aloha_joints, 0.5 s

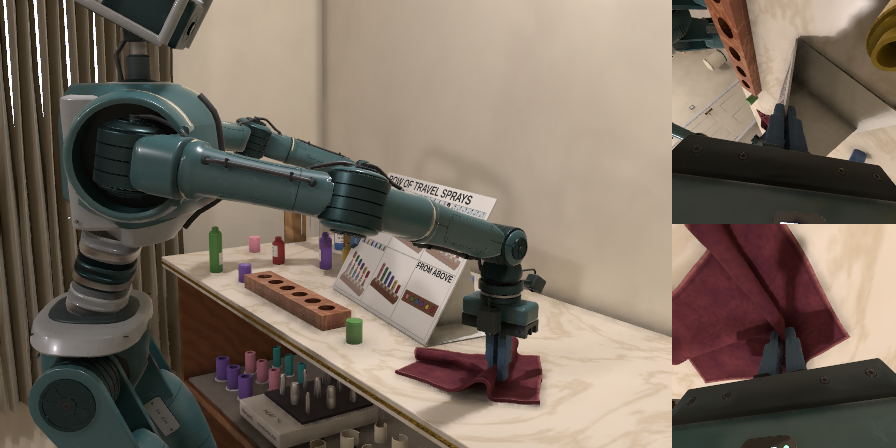R joints 81 17 -105 50 -86 71 -11, 596 -158 26, 1 0 -100, 70 -71 0, 6. L joints 76 65 -99 53 142 -93 -80, 436 430 107, -13 -74 -66, 83 28 -49, 3. Torso joints 408. Base. Camera 237 -1276 497, 9 98 -20, 100 -9 0
[1.335, 1.137, -1.724, 0.932, 2.479, -1.619, -1.393, 0.02, 1.410, 0.294, -1.825, 0.879, -1.501, 1.235, -0.187, 0.06, 0.408, 0.000, 0.000, 0.000]

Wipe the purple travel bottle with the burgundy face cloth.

[1.348, 1.102, -1.763, 0.829, 2.486, -1.681, -1.466, 0.00, 1.403, 0.326, -1.814, 0.821, -1.488, 1.238, -0.279, 0.06, 0.409, 0.000, 0.000, 0.000]
